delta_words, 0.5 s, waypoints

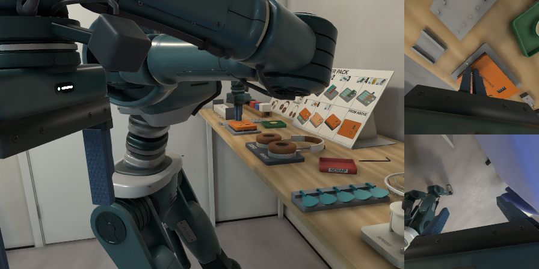R -118 125 227, 0 100 0, -28 0 -96, 110. L 160 304 1497, -1 100 0, 67 0 -74, 6. Base. Camera 1200, -1 24 97, 100 4 0

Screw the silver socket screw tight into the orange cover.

R right 0 L right 0 open 3
